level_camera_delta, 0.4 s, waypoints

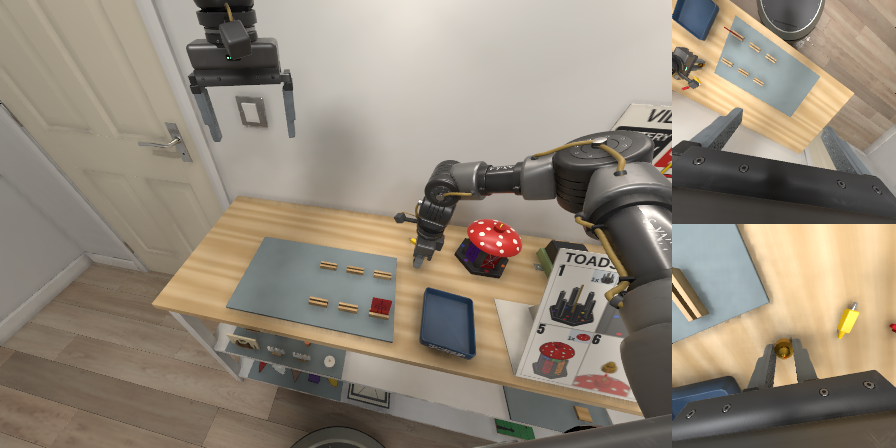R 249 609 468, 0 100 0, 35 0 94, 24. L -135 178 403, 0 100 0, -99 0 -13, 110. Base. Camera 629, 0 70 72, 100 0 0

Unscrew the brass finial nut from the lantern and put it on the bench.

R501505500500500500522 L500500500 B500500500
